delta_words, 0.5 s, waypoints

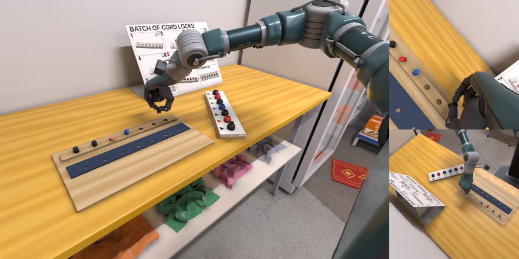R -99 306 586, 0 100 0, -85 0 52, 1, tips 18 34 106, 18 56 108, 6 44 64, -10 41 57, -21 41 52. Base. Camera 367, 2 53 84, 100 -4 0

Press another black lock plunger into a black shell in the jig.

R right 35 up 12 away 9 cw 22 close 1t500506498i501494497m500502499r500502498l500501499 B500500500
